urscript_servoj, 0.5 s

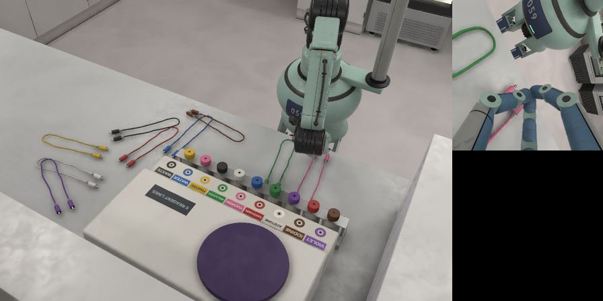R joints -17 42 91 6 89 -113, 329 139 67, -74 -11 -67, -46 81 38, 0, tips 0 -2 143, 8 7 147, -6 7 146. Torso joints 298. Base. Camera 1360 392 1027, -62 -35 -70, -50 86 1
servoj([-0.3027, 0.7256, 1.5956, 0.0963, 1.5495, -1.9724])
rq_move(255)
set_thumb([0.000, -0.002, 0.143])
set_index([0.008, 0.007, 0.147])
set_middle([-0.006, 0.007, 0.146])
set_torso([0.298])
set_base([0.000, 0.000, 0.0000])

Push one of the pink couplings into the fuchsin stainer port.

servoj([-0.3062, 0.7723, 1.5831, 0.0916, 1.5168, -1.9227])
rq_move(213)
set_thumb([0.000, -0.020, 0.147])
set_index([0.017, 0.010, 0.147])
set_middle([-0.017, 0.010, 0.146])
set_base([0.000, 0.000, -0.0003])
